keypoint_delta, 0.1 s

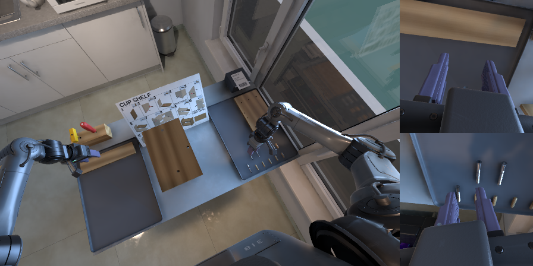R 272 867 205, -4 96 -27, 82 19 54, 26. L -504 791 157, 7 99 12, 92 -11 37, 47. Base. Camera 964, 0 94 33, 100 0 0

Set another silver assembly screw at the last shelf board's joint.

R508518511520500492525493487 L496501505494503491495498486 B500500500
